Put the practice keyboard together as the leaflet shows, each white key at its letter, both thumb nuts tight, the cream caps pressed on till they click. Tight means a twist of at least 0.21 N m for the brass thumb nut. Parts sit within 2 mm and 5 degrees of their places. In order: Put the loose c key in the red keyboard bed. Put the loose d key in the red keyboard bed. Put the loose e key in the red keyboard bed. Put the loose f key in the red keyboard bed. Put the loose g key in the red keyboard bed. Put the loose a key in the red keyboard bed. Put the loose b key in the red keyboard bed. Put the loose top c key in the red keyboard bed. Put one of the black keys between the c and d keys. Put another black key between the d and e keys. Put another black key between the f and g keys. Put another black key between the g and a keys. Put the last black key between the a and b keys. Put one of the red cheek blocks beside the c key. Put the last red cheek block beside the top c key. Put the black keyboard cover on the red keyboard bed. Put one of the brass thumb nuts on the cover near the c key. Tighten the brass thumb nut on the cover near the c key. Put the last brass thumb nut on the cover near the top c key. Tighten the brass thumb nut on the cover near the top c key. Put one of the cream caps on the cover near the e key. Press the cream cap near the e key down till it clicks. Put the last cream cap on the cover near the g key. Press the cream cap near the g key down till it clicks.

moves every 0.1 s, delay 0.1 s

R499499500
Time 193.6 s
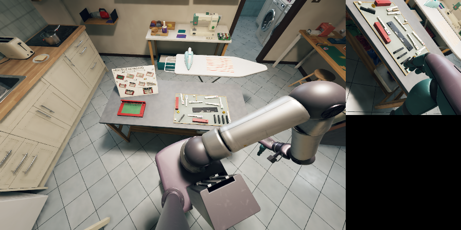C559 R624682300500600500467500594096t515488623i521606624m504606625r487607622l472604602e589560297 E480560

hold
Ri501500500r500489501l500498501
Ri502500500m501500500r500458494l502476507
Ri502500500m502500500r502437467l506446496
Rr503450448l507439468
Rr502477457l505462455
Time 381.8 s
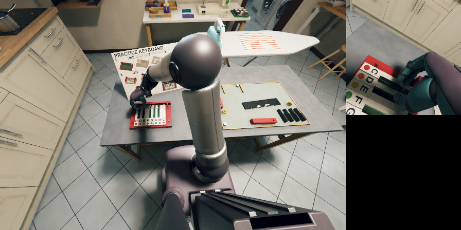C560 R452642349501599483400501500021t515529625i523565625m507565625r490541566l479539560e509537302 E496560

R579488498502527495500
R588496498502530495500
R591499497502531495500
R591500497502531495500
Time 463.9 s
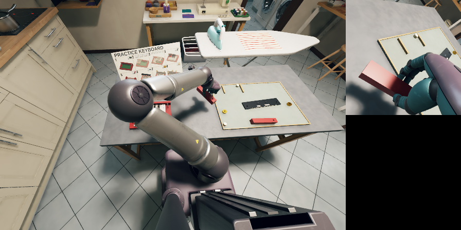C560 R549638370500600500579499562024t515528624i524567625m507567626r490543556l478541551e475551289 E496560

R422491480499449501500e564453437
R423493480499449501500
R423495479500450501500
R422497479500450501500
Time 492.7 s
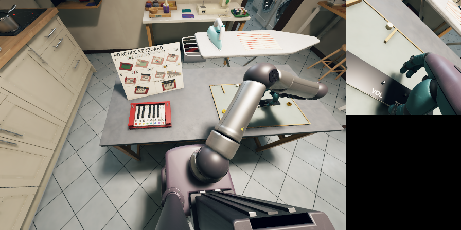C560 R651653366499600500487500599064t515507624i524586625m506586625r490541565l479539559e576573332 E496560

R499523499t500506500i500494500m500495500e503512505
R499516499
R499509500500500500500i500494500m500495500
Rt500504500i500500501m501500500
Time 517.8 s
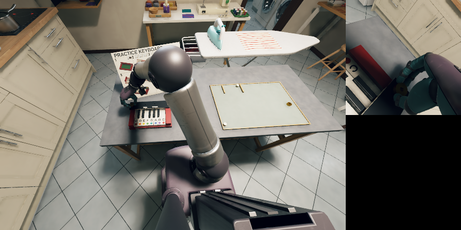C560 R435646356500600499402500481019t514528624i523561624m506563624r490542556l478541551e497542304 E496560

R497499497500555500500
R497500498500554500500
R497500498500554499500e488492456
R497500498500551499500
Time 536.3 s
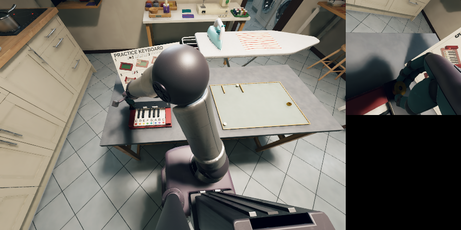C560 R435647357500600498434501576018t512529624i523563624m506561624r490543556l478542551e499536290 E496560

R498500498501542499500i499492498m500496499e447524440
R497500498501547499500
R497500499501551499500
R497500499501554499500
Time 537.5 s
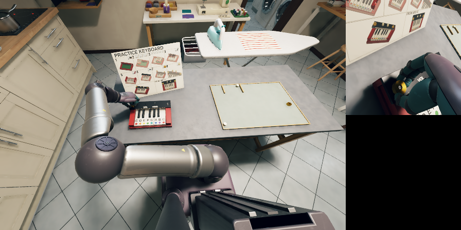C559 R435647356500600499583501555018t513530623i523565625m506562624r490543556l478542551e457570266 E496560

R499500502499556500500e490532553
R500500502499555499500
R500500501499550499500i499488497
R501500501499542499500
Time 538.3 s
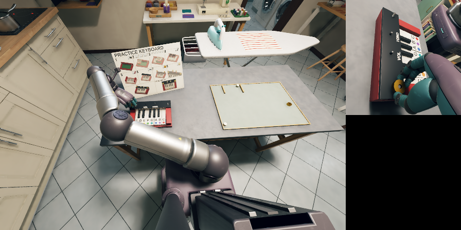C559 R435647356500600499591500458018t516531624i523566626m506562624r490543556l478542551e455584292 E496560

R502500501500501500500
hold
hold
R502500501500499501500t503511497i499492498m500497499
R502500501500495501500t501504499i500497499m500499499
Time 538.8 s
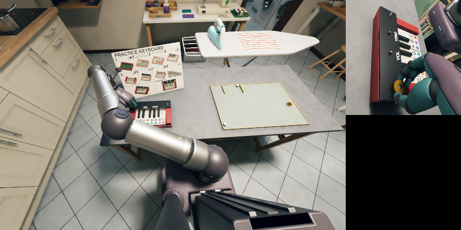C559 R435647356500600499590500456018t516531624i523566626m506562624r490543556l478542551e455584292 E496560

R502500501501476501500t500499500i500501500m500501500
R501500501501455501500t500497500i500503500m500503500
R501499501501439501500t501495500i500505500m500505500e497482442
R501499500501431500500t500490500i500508499m500511500r500500503l501498502
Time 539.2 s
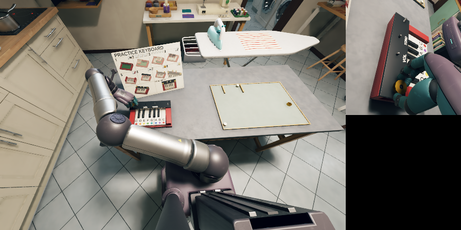C560 R435647356498600499600502494025t516527624i523569626m505566624r490543556l478542551e454580282 E496560

R502498500501429500500i500506500m501511501r500499504l501497503
R502498499501428500500t499495501i500503500m501507501r500498507l500498506
R501498499502429500500m501501501r499499504
R501499499502429501500r499501503l500500503
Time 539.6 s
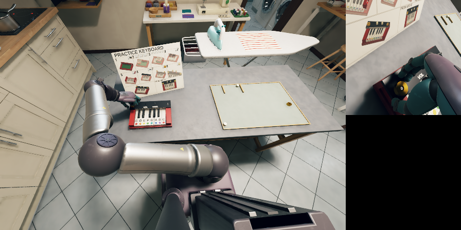C559 R435647357499600498580502560041t515519624i523575625m506576625r490541562l479539556e457572267 E496560

R500500499502429501500r500500502l501500502
R501500498501429501500r500500502
R500500498501434501500l500500502
R500500498501440501500r500499501
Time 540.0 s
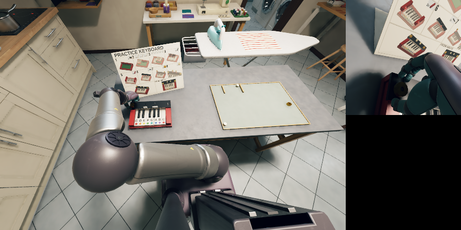C559 R435647357500600497504503600040t515519625i523575625m507574625r490541564l479539559e474550264 E496560

R500499499501447502500r500499501l500500501
R500498499501454502500e552468556
R500498499501460502500r500500501
R499498499501464502500e546485553
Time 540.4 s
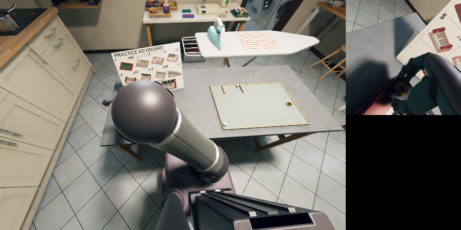C559 R435648357500600498456502590040t515519625i523575625m506574625r490540565l478539560e487540277 E496560

R500498499501466502500m500501500
R500498499500466501500e547497555
R500497499500465501500m500502500e546502553
R500497500500464501500e541507549
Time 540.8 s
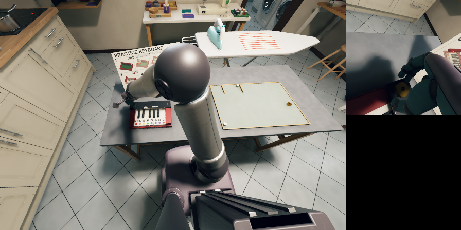C560 R434648356501600499421501562040t515519625i523575625m506574625r490541566l479539560e506536298 E496560

R500497500500462502500
R500498499499452502500m500499500e538520556
R500497499499442502500
R501497500499433503500
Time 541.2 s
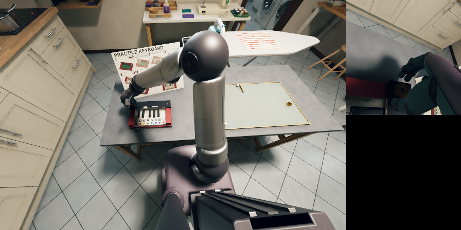C560 R434647356501600499401501515040t515519625i523575625m506574625r490541566l479539560e518541314 E496560

R501497500499430503500e507541554
R502498500499429502500
R502499499500429501500
R502500499500429501500
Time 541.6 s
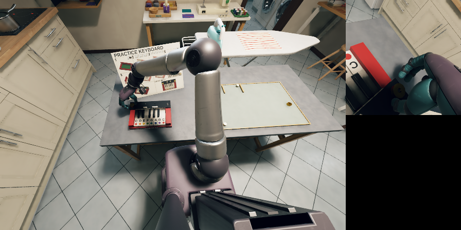C560 R434646356499600500414499449040t515519625i523575625m506574625r490541566l479539560e520551327 E496560

R503501500500429500500
R503501500499429500500
R503501499500429499500
R503500499500429499500
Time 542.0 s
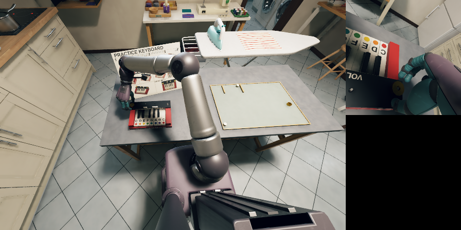C560 R434647356498600500488499401040t515519625i523575625m506574625r490541566l479539560e505570338 E496560

R503500499500435499500t500508500i500493500m500493500
R502499499500455498500t500512500i500488500m500489500
R502499499500478498500t500503499i500497500m500498500
Rt501511497i500495499m500495499r500500499l500500499
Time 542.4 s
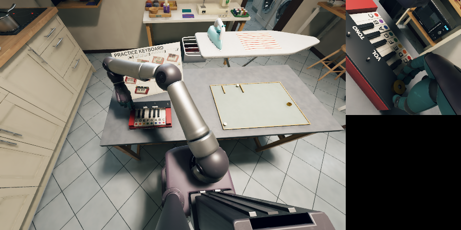C560 R435647356498600498542499409024t515528625i523567626m506566625r490541566l479539560e495576336 E496560

Rt502521493i499491497m499491497r500500497l501500497
Rt503531488i498484495m499485494
R501500498500502499500t504532487i498484495m499487495r500500497l501501497
R501500498500510499500t504530488i498484495m500489496r500500497l501500497
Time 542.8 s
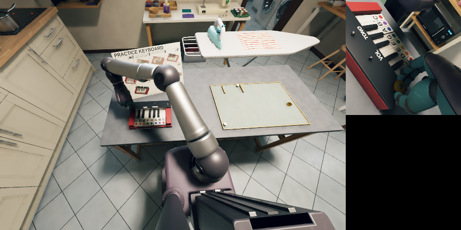C560 R435647356499600499544499410017t515532623i523566625m505562624r490540563l479539557e493577336 E496560

R501499498500520500500t504528488m500491496l500500498
R501500498500533500500t504526490i498486496m500492497r500500497l500500498
R501500498500544500500t504522492i498489497m500494497l500500498
R501500497499552499500t503520493m500495498r500501497l500501498e535475503
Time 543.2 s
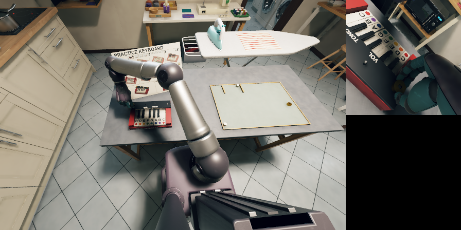C560 R435647356499600499515500401017t514531624i524565625m506562624r490540559l479540554e499574337 E496560

R501500497499555499500t503517494i498491497m500496498l500501498
R500500497499556499500t503515495i499492498m500497499r500501498
R500500497499556500500t504515496i499493498m500498499r500501498l500501499
R500500497499556500500l500501499
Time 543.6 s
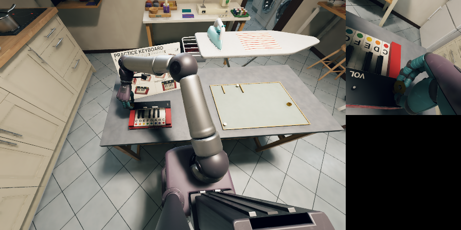C560 R434647356500600500463500407018t514530624i524564625m506562624r490541557l478541552e508567337 E496560

R500500497499556500500t504518494m500498499r499501499
R500500497499556500500t505519494r499501499
R500500497499556500500t505518494
R499500496499556500500t505519494
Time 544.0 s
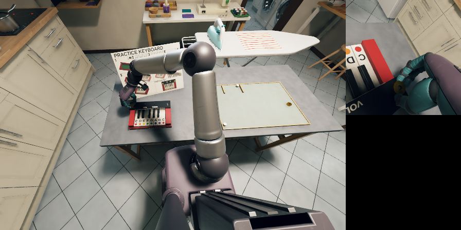C560 R434647357500600499411500454018t513529624i524564625m506561623r490543556l478541551e519552328 E496560

R499500496499556500500t506519494
R499500496500556500500
R499501496500555500500t507520494
R498501497500552500500
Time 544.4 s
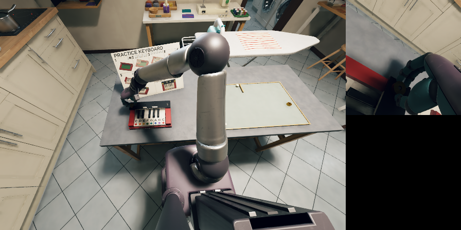C560 R435647357500600499401500514018t512529624i524563625m506561623r490543556l478541551e518541315 E496560

R498501497500549500500
R498501497500544500500t508520494e457487444
R498501497500540500500
R498501497500537500500t509521494e454499445
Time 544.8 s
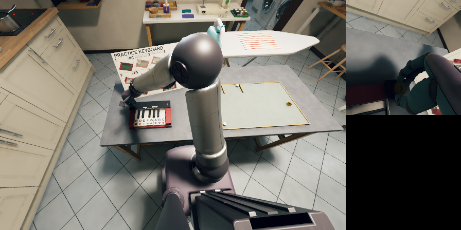C560 R435647357500600498421501561018t512529624i524563624m506562623r490543556l478541551e506536298 E496560

R498501497500536500500
R497501498501537500500t509521493i499493498e450511441
R497501498501539500500
R497501499501543499500e446527439
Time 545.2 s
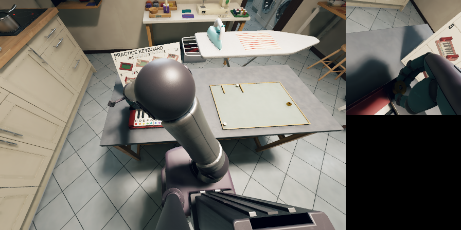C559 R435647357500600498448502585018t512530624i524564625m506562623r490543556l478541551e494537285 E496560

R497501499501548499500t510521493i498492498m500496499
R497500500501552499500
R497500500501555499500
R497500500501556499500
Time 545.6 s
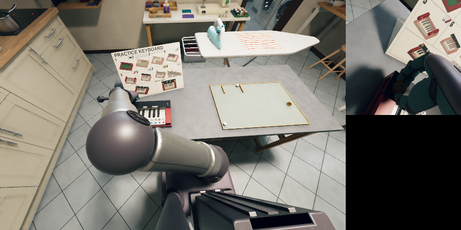C559 R435647357500600498498502600018t514530624i523565625m506562624r490543556l478541551e477546267 E496560

R497500500501556499500
R497501500501555499500
R498501501501555499500
R498501501501555500500
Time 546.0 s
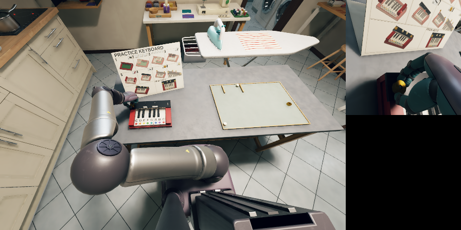C559 R435647357500600498557502582018t514531624i523565625m506563624r490543556l478541551e463561260 E496560

R499501501500556500500
R499501502500556500500
R499501502499556499500t508518494m500496499
R500501502499556499500
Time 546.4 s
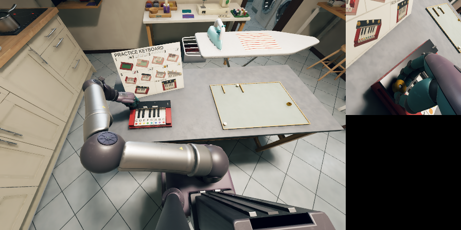C559 R435647356499600499597501525018t515532624i523566625m506563624r490543556l478541551e455576273 E496560

R500501502499555499500
R501501502499550499500
R501500502499541499500t505517494i499488497e503517540
R502500501500529500500
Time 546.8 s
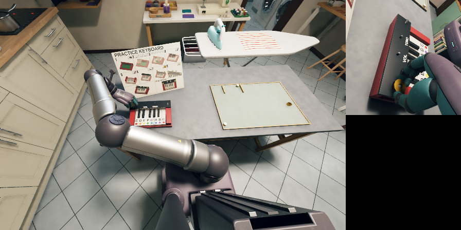C559 R435647356500600499595500469018t517532624i523567625m506563624r490543556l478541551e454583289 E496560

hold
hold
hold
R502500501500501500500
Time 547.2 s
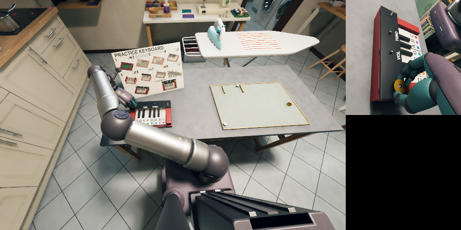C559 R435647356499600499590500457018t516532624i523566625m506563624r490543556l478541551e455584292 E496560

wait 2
Rt503517495
Rt502512496i499492498m500497499
R502500501500500500500t501503499i500498500m500499500
R502501501500494500500t501499500i500501500m500501500
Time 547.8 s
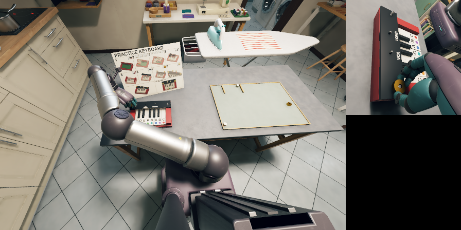C559 R435647356500600499590500456019t516531624i523567626m506563625r490543556l478541551e455584292 E496560

R502501501501474501500t501497500i500503500m500504500
R502501500501453501500t501495500i500505500m500506500r500500501
R502499499501438501500t500489500i500509499m500510500r500497503l501498503
R502499499501431501500i500509499m501510500r500498506l501498506e503474434
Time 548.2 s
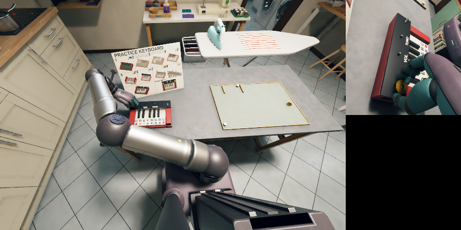C560 R435647357499600499600501496031t516525624i523572625m506570625r490542557l478541552e454580282 E496560

R501499500501429501500t499494501i501508500m501505501r500499504
R501498499502429500500i501504500r500500503l500500502
R501499499502429500500m500498500r500500502l500500502
R501499499502429501500i500498500
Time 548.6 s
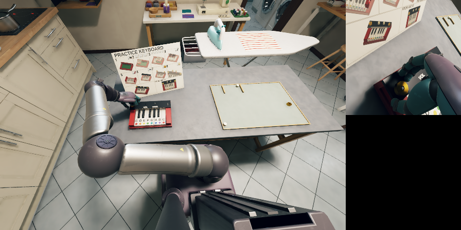C559 R435647357499600498573502569043t516519625i524579625m507575625r490540562l478539557e459568263 E496560

R501499499502429501500i500496501r500500502l501499502
R501499499501430501500i500496500r500500502l500500502
R500500498501435501500i500497500r500500502
R500500498501441502500i500498500r500500502l500500501
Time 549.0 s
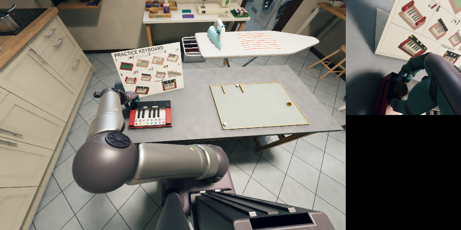C559 R435647357500600498502502600041t515519625i524575625m506574625r490540565l478539559e473550264 E496560

R499500498501448502500
R500500498501455502500i500499500e553469557
R500499498501461502500
R500499498500464502500m500501501e547486555
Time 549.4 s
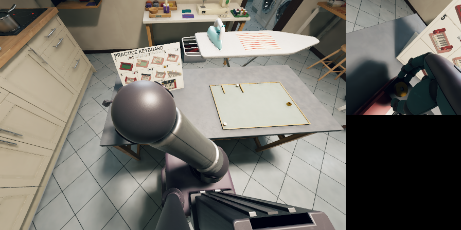C559 R435648357500600499455501589040t515519625i523574625m506574625r490540566l478539560e487540277 E496560

R500499499500465501500
R500499500500466501500
R500498500500466501500e545502555
R500498499499466502500m500503501e540507550
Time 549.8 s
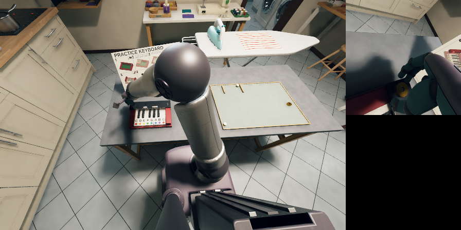C560 R434648357501600499421501561039t516519625i524574625m506573625r490540566l478539560e506536298 E496560

R500499499499463502500i500501500m500503501
R500499499499453502500m500503501
R500498499499442502500
R501498500499433502500e524537561
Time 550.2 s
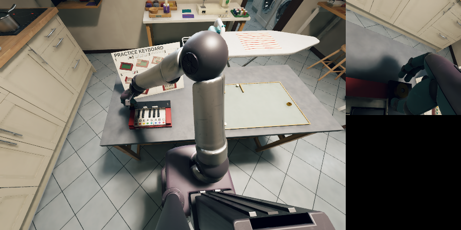C559 R434648356501600499403501524041t516519625i524575625m506575626r490540566l478539560e515539310 E496560

R501497501499430503500m500499499e507541553
R502498500499429503500
R502498500499429502500
R503499500500429501500
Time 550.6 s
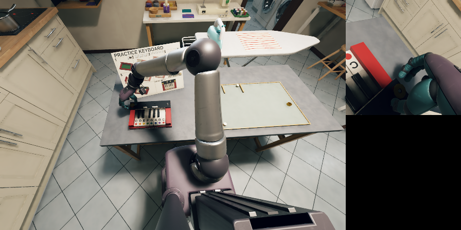C560 R434647356499600500414499449041t516519625i524575625m506575625r490540566l478539560e520551327 E496560

R503499500500429500500
R503500500500429500500
R503500499500429500500
R503500500500430499500
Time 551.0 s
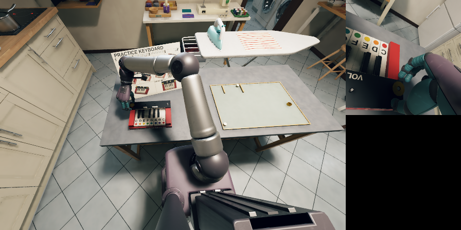C560 R434647356498600500488500401041t516519625i524575625m506575625r490540566l478539560e505570338 E496560

R502499499500435499500t499508499i500494500m500493500
R502499499500456498500t499513499i500489500m500488500
Rt500512500i500489500m500488500
Rt501500500i500501500m500499500
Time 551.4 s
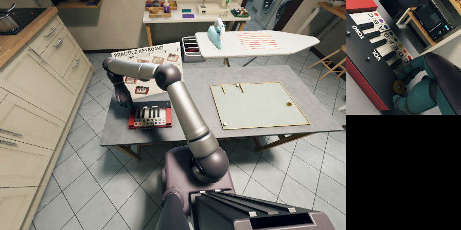C560 R435647356498600499542500409024t515528624i524567625m506566625r490540566l478539560e495576336 E496560

Rt502509497i499497499m500498498r500500499l501500499
Rt503523492i498490497m500493496r500500497l501500497
R501499499500503500500t504532487i498484495m499486494
R501499498500510500500m499489495r500500497l501500497
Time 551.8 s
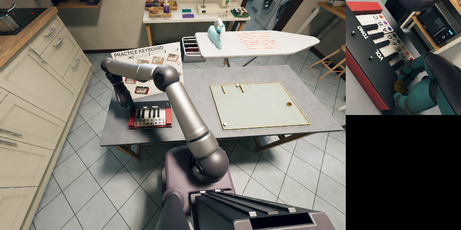C560 R435647356500600499544499410018t515531624i523566625m506561623r490540563l479539557e493577336 E496560

R501499498500520500500t504532486i498483494m500488495r500500497l501501497
R501499498500533500500
R501499498500544500500r500500497l500500498
R501499498499552500500t505531487i498484495m499489496r500501497l500500498
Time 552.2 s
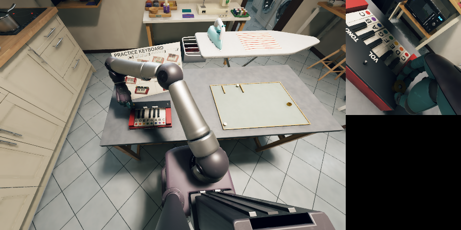C560 R435647356499600499522500402017t514531624i523565625m506561623r490540561l479540555e496576337 E496560

R501499498499555499500t505529488i498485495m499490496l500500498e538471499
R501499498499556499500t505528489i498486496r500501498l500501498
R500499497499555500500t506527490i498487496m500492497r500501498
R500499497499555500500t506525490i498488496m500493497l500501499
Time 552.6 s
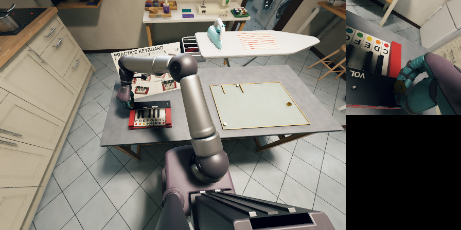C560 R434647356500600500463500407017t513531624i524564625m506560623r490541558l479540552e508567337 E496560

R500499497499556500500t506524491i498489497r500501499l500501499
R500499497499556500500i498490497m500494498r500501499l500501499
R500499497499556500500t506523492i498491497m500495498
R499499497499555500500r499501499
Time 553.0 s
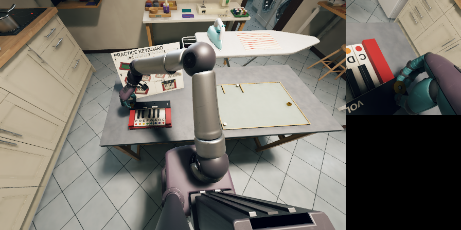C560 R434647357500600499412500453017t513529624i523563625m506560623r490542556l478541551e520552329 E496560

R499500497500555500500t507523492m500496498
R499500496500556500500
R499500496500555500500
R499500496500553500500t508525492
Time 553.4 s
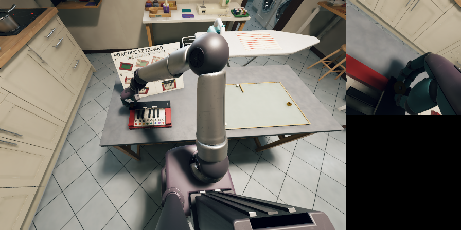C560 R434648357500600499401501513017t513529624i523563624m506560623r489543556l478542551e518542316 E496560

R499500496500549500500t508527490i499491497m500495498
R498500497500545500500
R498500497500540500500e454492444
R498500497500537500500t510528489i499490497m500494498
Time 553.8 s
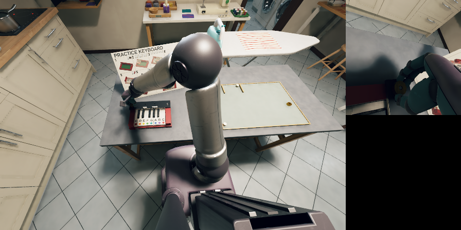C560 R435648357500600498418501557017t512530624i523563624m506560623r489543556l478542551e509537303 E496560

R498501497500536500500m500493498e452505443
R497501497501537500500i498490497e449511441
R497500497501538500500
R497501498501541500500e447525440
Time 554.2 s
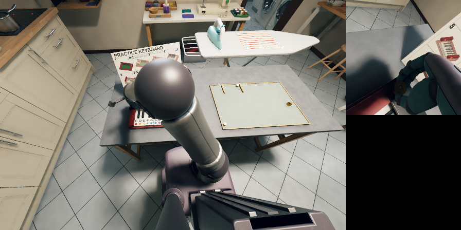C559 R435648357500600498447502585017t512530623i523563625m506561623r489543556l478542551e494537285 E496560

R497500499501547499500t511527490
R497500499501552499500
R497500499501554499500
R497500499501555500500t511526491
